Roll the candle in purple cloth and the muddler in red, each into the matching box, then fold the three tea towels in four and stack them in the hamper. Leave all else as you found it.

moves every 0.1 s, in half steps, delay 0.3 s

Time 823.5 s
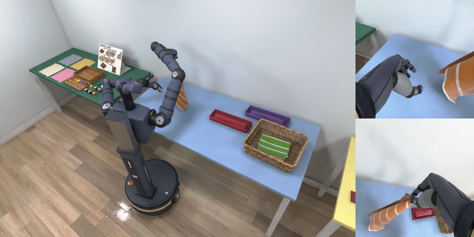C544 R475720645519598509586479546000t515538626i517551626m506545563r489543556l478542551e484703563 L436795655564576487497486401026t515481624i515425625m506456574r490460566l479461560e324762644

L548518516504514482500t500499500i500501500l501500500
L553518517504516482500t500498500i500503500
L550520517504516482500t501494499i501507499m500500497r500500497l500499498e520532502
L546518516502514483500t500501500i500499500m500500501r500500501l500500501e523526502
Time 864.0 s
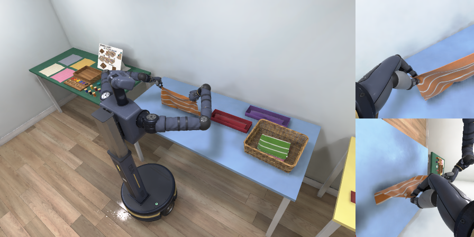C544 R510785593511581557401514501000t511540625i517551626m506545563r489543556l478542551e518751492 L439783648531595497440517422000t513460625i517449626m507455563r490457556l478458551e329737644

hold
R499504496 L497502494
R496508493 L494506492
R496510490 L491510489
R494512489 L490514487499500501500
R493514487 L490516485
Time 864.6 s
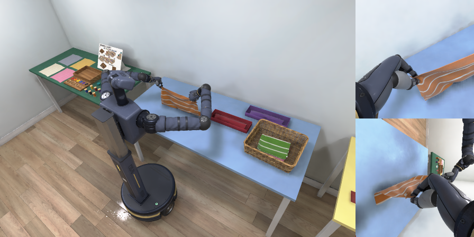C544 R510785593511581557401514500000t511540625i517551626m506545563r489543556l478542551e518751492 L439783648531595497440517422000t513460625i517449626m507455563r490457556l478458551e329737644

R491516486 L490518482
R490520485 L488520480
R488522483 L485520478499500501500
R488522480 L484522479
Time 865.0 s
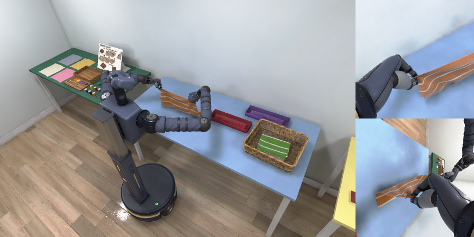C544 R509788590511581558401514501000t511540625i517551626m506545563r489543556l478542551e518752489 L437786645530595497440516422000t513460625i517449626m507455563r490457556l478458551e328738644

R488522480 L484524476499500501500
R488524480e498498479 L484524476
R488524480 L484524476499502501500
R487524479 L484526476
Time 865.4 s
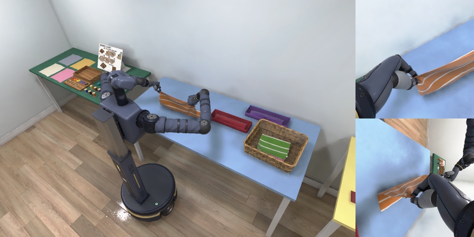C544 R507792587512581557401514501000t511540625i517551626m506545563r489543556l478542551e518754485 L434790641530595496440516421000t513460625i517449626m507455563r490457556l478458551e326741643

R487526479 L483526475497500500500
R487526479 L484526473
R487526479 L485526475497500503500e497506500
R487526479 L485526478e497504500
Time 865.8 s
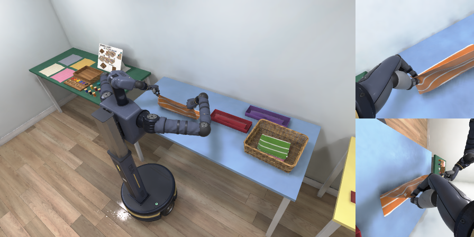C544 R504798583512581557401514501000t511540625i517551626m506545563r489543556l478542551e517754480 L430796635529596495439514422000t513460625i517449626m507455563r490457556l478458551e324743643

R488524480 L485524478497500503500
R488524480 L485524478
R487522482 L487522479499500501500
R488520483 L488522480499500501500
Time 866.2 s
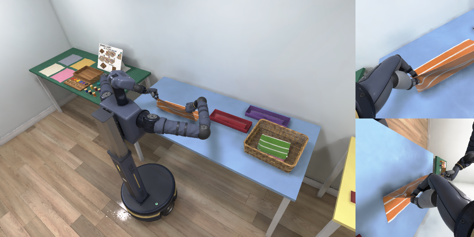C544 R501803578511581558401514501000t511540625i517551626m506545563r489543556l478542551e516756476 L427801630528596494439513421000t513460625i517449626m507455563r490457556l478458551e324745643

R491520483 L488520483497500503500
R493518487 L490516485
R493514487 L491514486
R494512489 L494512489497500500500
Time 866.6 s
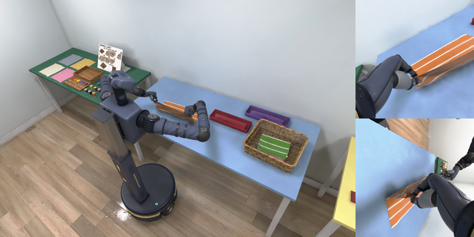C544 R498808574512581557401514501000t511540625i517551626m506545563r489543556l478542551e515756472 L424806625527596492439511421000t513460625i517449626m507455563r490457556l478458551e323748642

R496510493 L494510492
R497506497
L499502499
hold
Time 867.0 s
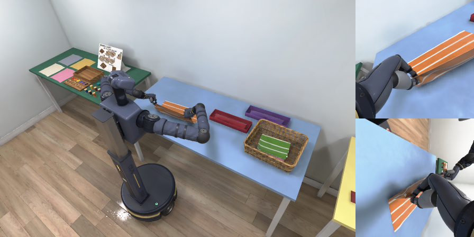C544 R497812572511581557401514501000t511540625i517551626m506545563r489543556l478542551e514757469 L422809623526596491439509421000t513460625i517449626m507455563r490457556l478458551e323750642

hold
hold
hold
R501498504 L501500504499500501500
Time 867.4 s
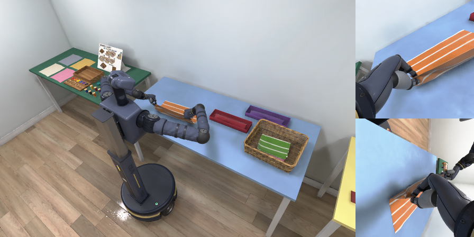C544 R497812571511581557401514501000t511540625i517551626m506545563r489543556l478542551e514757469 L422810622526596490439508421000t513460625i517449626m507455563r490457556l478458551e323750642

R504500510 L504500510
R506500514499502501500 L507500513497500503500
R507500515500502503500 L509500517496500504500
R509500517 L509502520496500504500
R510500518500500503500 L510502521494500503500
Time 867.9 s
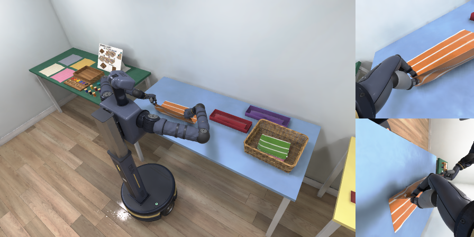C544 R497812573511581557401513501000t511540625i517551626m506545563r489543556l478542551e514757470 L422810623525596490439507421000t513460625i517449626m507455563r490457556l478458551e323750642

R510500521 L512502522493500504500e510486504
R510500524500500503500 L512502525494500506500
R513502527500500503500 L513504527494500506500
R515502525499500504500 L513506527493500504500
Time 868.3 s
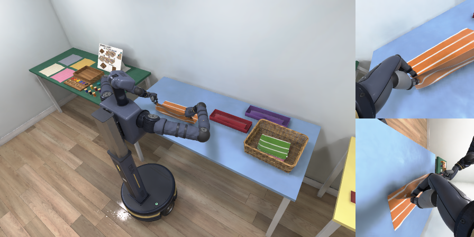C544 R499812576510581557401511501000t511540625i517551626m506545563r489543556l478542551e515759474 L424811627522597486439502421000t513460625i517449626m507455563r490457556l478458551e324749643

R513504527500500506500 L515506528493500504500
R515506528e503502531 L515508531493500504500
R516510527501500504500 L515510531493500504500
R515510528500500506500 L516512529492500506500
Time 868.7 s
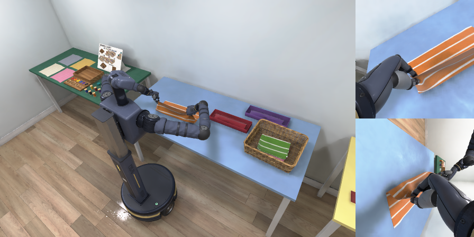C544 R502813582507582557400508501000t511540625i517551626m506545563r489543556l478542551e516760479 L427812633518597481439496421000t513460625i517449626m507455563r490457556l478458551e327747644

R515514528500500506500 L516514529493500507500
R516514529500502506500 L518514531494500506500
R518516528500502506500 L516516529493500504500
R516514527500500506500 L516516529493500504500
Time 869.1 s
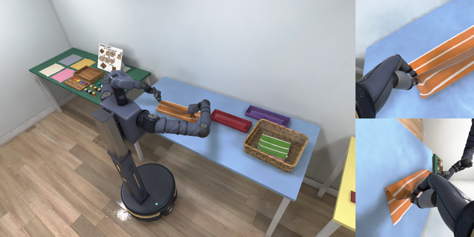C544 R505815588504582557400504501000t511540625i517551626m506545563r489543556l478542551e516762486 L431814639514596476439489421000t513460625i517449626m507455563r490457556l478458551e330746644

R515514525500500506500 L516516529493500504500e528494505
R515514525500500506500 L515516528494500506500e528494505
R515516525500500506500e495510537 L516516527494500506500
R516516524500500508500 L515518525493500504500
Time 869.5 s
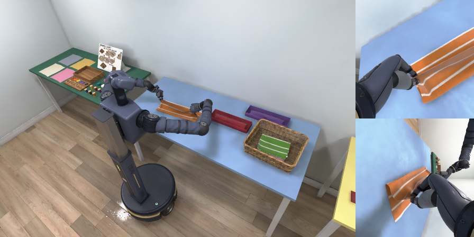C544 R509818594500582557400500501000t511540625i517551626m506545563r489543556l478542551e516765493 L434818645510595471440482422000t513460625i517449626m507455563r490457556l478458551e335747646

R516514524502500507500 L515516525493500504500
R513518521500500506500 L515520522494500506500
R512514520500500506500 L513516521496500504500
R512514517500500506500 L512514520494500503500
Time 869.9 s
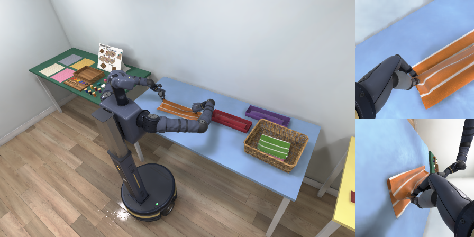C544 R512822599496582557400494501000t511540625i517551626m506545563r489543556l478542551e514768501 L437821651506594466440476423000t513460625i517448626m507455563r490457556l478458551e341746646

R510514515499500507500 L510514518494500503500
R510514515499502507500 L509514517496500504500
R509512514500502506500 L509512517497500503500
R509510511500500506500 L509510514497500503500
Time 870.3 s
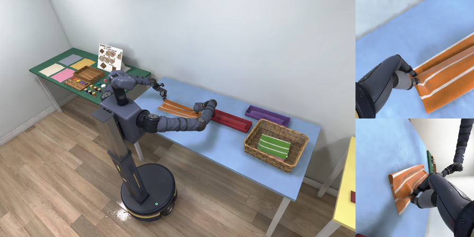C544 R514825603492581558401489501000t511540625i517551626m506545563r489543556l478542551e512770508 L440825655503592462441471425000t513460625i517448626m507455563r490457556l478458551e347748647

R506508508 L506510511497498503500
R504506507500500503500 L504508507
L503504503499500501500
hold
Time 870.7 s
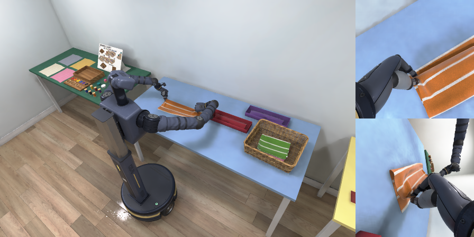C544 R516828606488581557401484502000t511540625i517551626m506545563r489543556l478542551e510772515 L442828658501591459442467425000t513460625i517448626m507455563r490457556l478458551e351750647

hold
hold
hold
R500502500 L499500501
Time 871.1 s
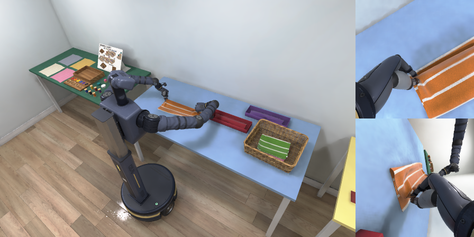C544 R516828607487581557401483502000t511540625i517551626m506545563r489543556l478542551e509773517 L443828659500591458443466426000t513460625i517448626m507455563r490457556l478458551e353751646

R499506499501500501500 L500504503
R497512497 L501510504
R499514496500498503500 L501514504
R500512497 L501512504
L500508503499500499500
R501502499
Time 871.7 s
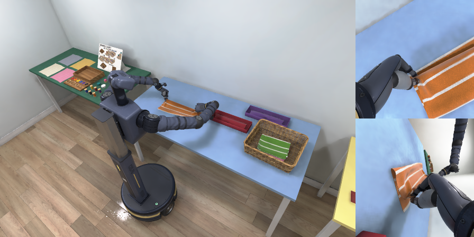C544 R516829606487581558401483501000t511540625i517551626m506545563r489543556l478542551e509774517 L443829660500591458443466425000t513460625i517448626m507455563r490457556l478458551e353751646

hold
hold
Lt503487496
Rt504508497i501494497m500500502r500499502l500499501 Lt503493497i501507497m500500502r500500502l500501501
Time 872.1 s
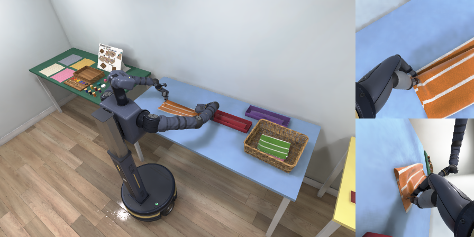C544 R516831606486581557402482501000t511540625i517551626m506545563r489543556l478542551e508774518 L443831660501591458442466426000t513460625i517448626m507455563r490457556l478458551e353752646

Rt504495499i500507500m500499507r500498506l501497503 Lt502506499i499493500m500500506r500501504l501503503
Rt504486500i499518501m500500508l501498507 Lt502515500i498482501m500503509r500502508l501502507
Rt503484500i498518500m500499504r500498507l501499505 Lt502517500i498482499m500503506r500501505l501501505
Rm500500502 Lt501512500i499488499m500501504l500500503
Rt500495500i499504499m500500502l500500502 Lt500505500i500496499r500500502l500500502
